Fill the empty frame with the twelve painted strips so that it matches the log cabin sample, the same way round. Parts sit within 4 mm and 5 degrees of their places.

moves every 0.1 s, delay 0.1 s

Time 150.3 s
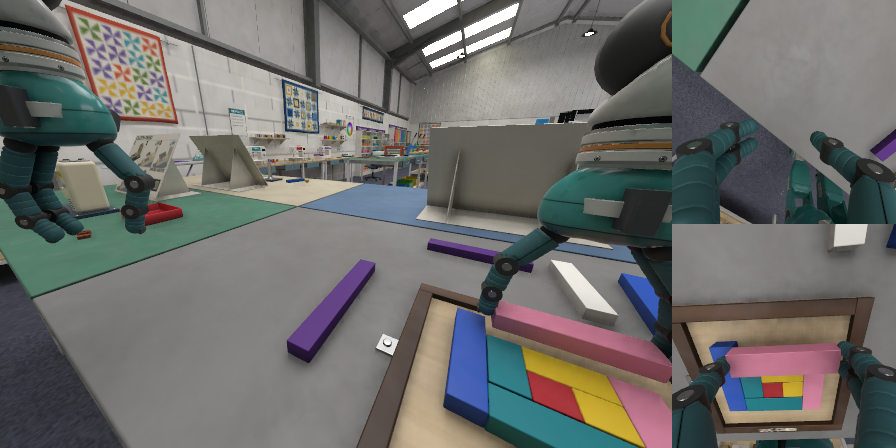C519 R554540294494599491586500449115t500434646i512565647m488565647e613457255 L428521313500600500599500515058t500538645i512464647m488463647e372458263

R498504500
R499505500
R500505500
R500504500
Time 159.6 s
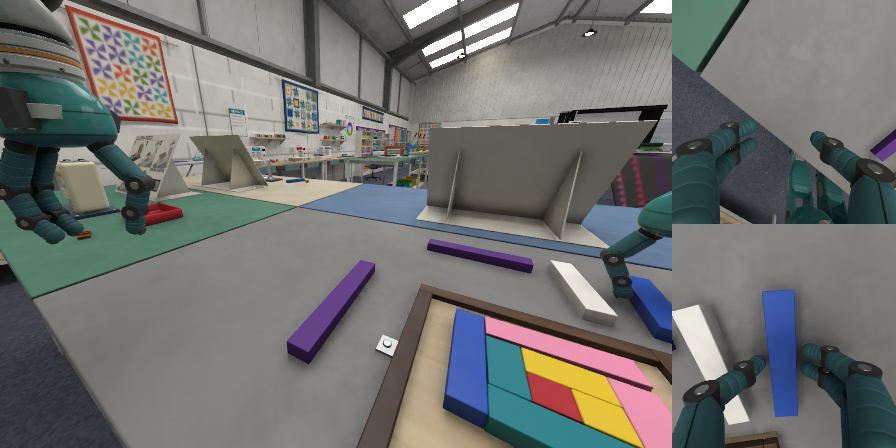C519 R608548315500600500577501436037t500472645i512527647m488525647e621464246 L428521313500600500599500515058t500538645i512464647m488463647e372458263

Rt500505500i500495500m500494500
Rt500505500i500495500m500494500
Rt500499500i500495500m500499500
Rt500499500i500495500
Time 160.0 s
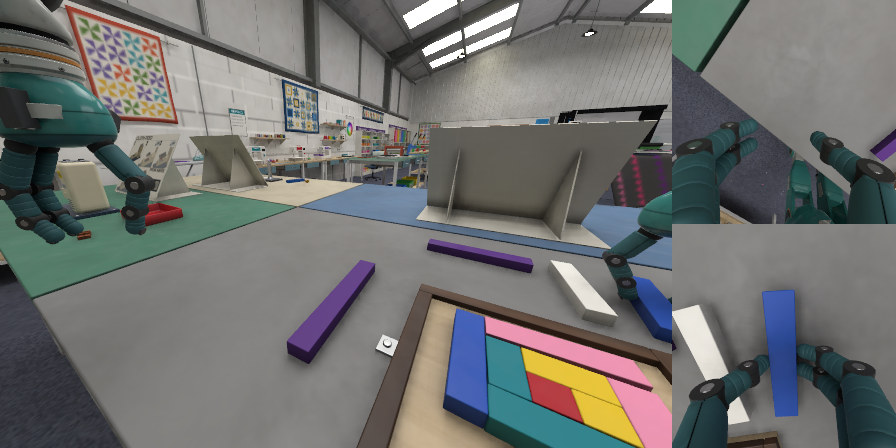C519 R608548315500600501577501436027t500477646i512522647m488520647e621464246 L428521313500600500599500515058t500538645i512464647m488463647e372458263

Rt500503499i500499500m500496499
Rt500509498i500498499m500493498
Rt500513496i500495498m500491497
Rt500513496i500493498m500490497
Ri500492497
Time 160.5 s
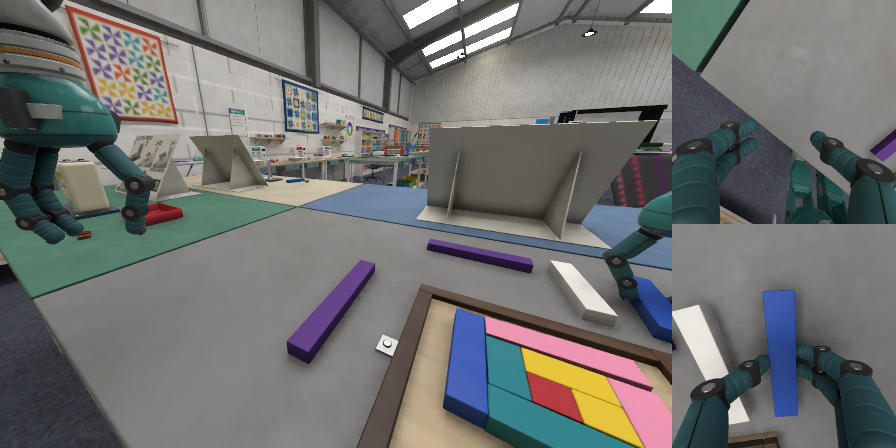C519 R608548315500600500577501436025t500478645i512520647m488520647e621464246 L428521313500600500599500515058t500538645i512464647m488463647e372458263

hold
Rm500489496
R500498500
R500497500
R500494501
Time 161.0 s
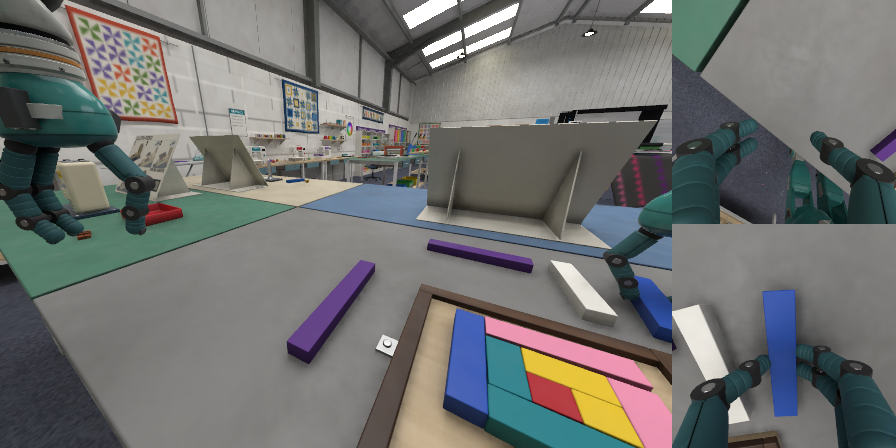C519 R608548315500600500577501436025t500478645i512520646m488519647e621464245 L428521313500600500599500515058t500538645i512464647m488463647e372458263

R500491501
R500487500
R498485499e500490498
R496483497
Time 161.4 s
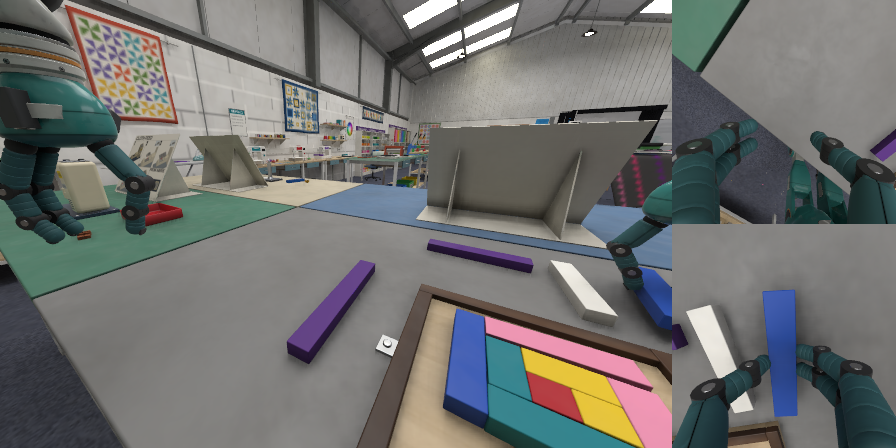C519 R608543315500600501577501437025t500478645i512520646m488519647e621462245 L428521313500600500599500515058t500538645i512464647m488463647e372458263

R492483495500499500500
R485485492500498500500
R479488490499496500500
R475492490499492500500
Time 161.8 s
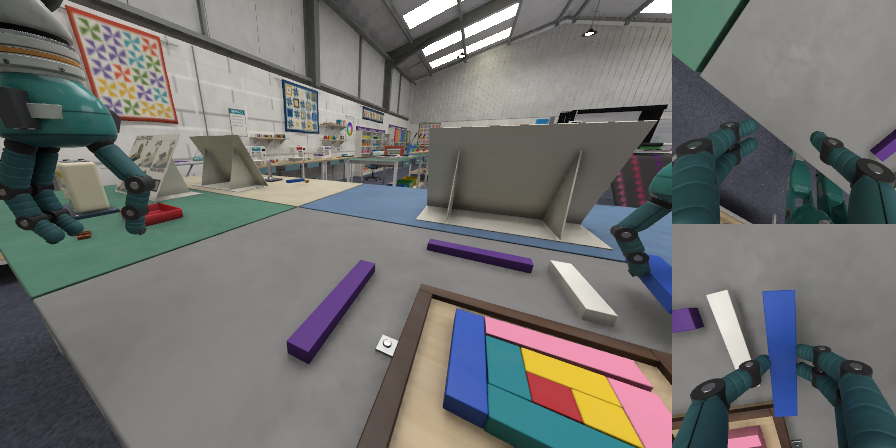C519 R603537312500600501579501438025t500478645i512520646m488519647e622458243 L428521313500600500599500515058t500538645i512464647m488463647e372458263

R473496489500488500500
R473498486500486500500
R473498484500484501500
R474498484500482501500
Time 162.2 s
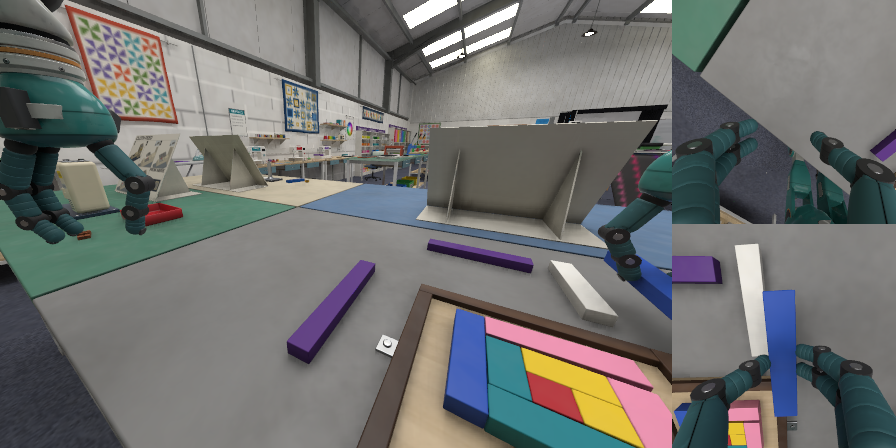C519 R591535307500600500589500454025t500478645i512519646m488519647e622456242 L428521313500600500599500515058t500538645i512464647m488463647e372458263

R475499485500482500500
R474499485500483500500
R474499485499483500500e497495503
R474499484499482500500
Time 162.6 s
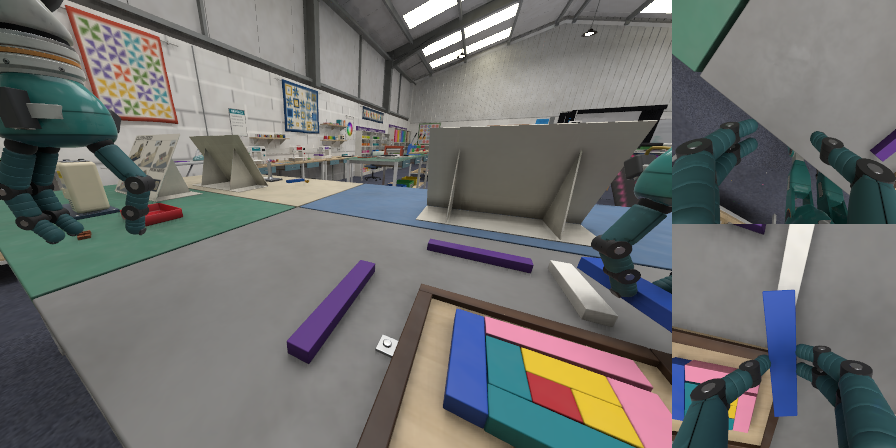C519 R580534300500600501598500479025t500478645i512519646m488519647e622455241 L428521313500600500599500515058t500538645i512464647m488463647e372458263

R474499483500482501500
R474499483500483501500
R475499483500483500500
R475500483499483500500
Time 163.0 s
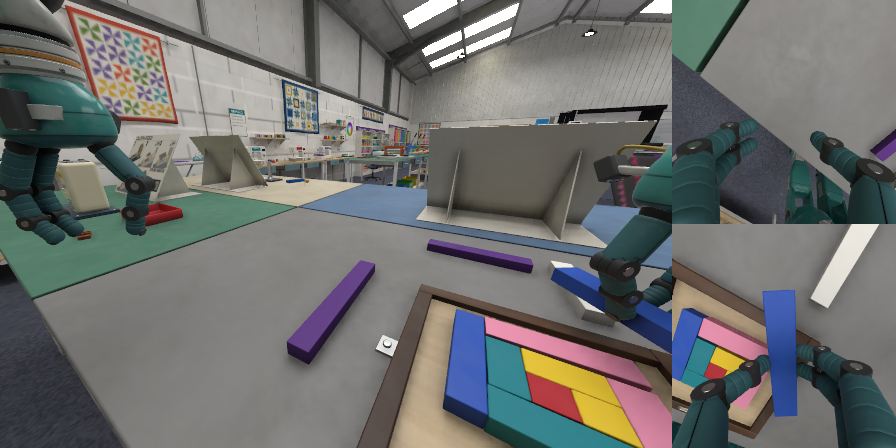C519 R568534293499600500600501506025t500478645i512519646m488519647e621454243 L428521313500600500599500515058t500538645i512464647m488463647e372458263

R475500483499482500500
R475500483500482500500
R475499483500483501500
R476499483500483501500e492497511
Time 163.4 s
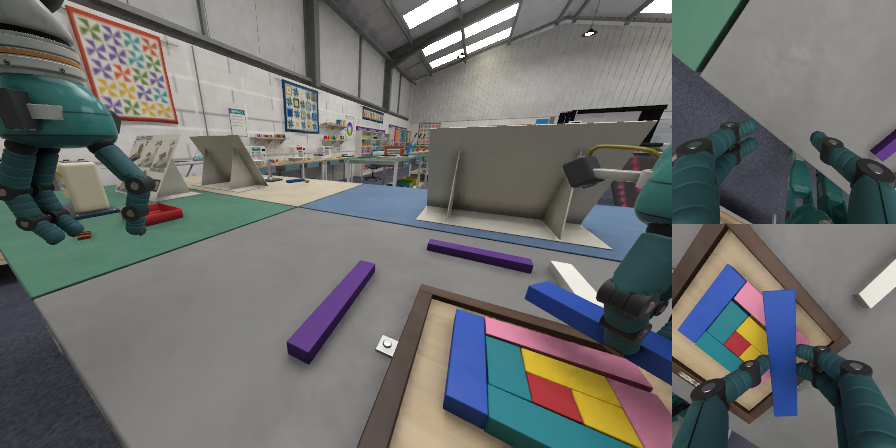C519 R557534285500600500594500533025t500478645i512519646m488519647e619454246 L428521313500600500599500515058t500538645i512464647m488463647e372458263

R476500483500483500500
R475500482500482500500
R475499483500482500500
R476502482499483500500
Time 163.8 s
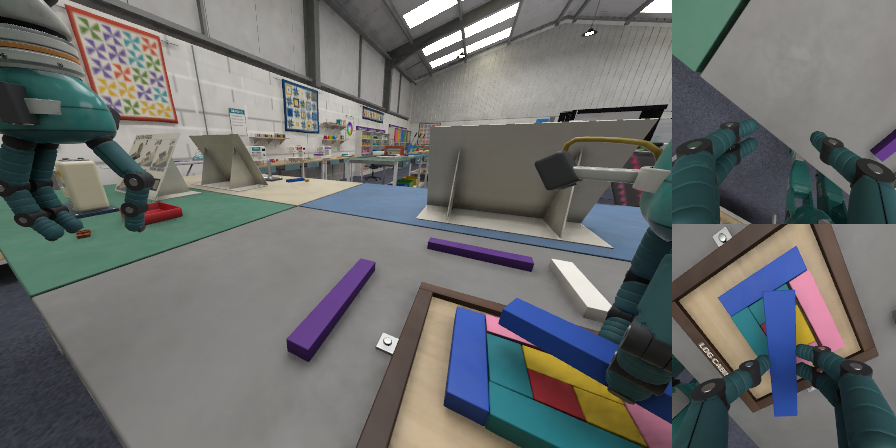C519 R546533277500600500582500557025t500478645i512519646m488519647e615452252 L428520313500600501599499515058t500538645i512464647m488463647e372457263

R479503484499483500500
R481504486500483501500
R483505488500484501500
R487507490500485500500
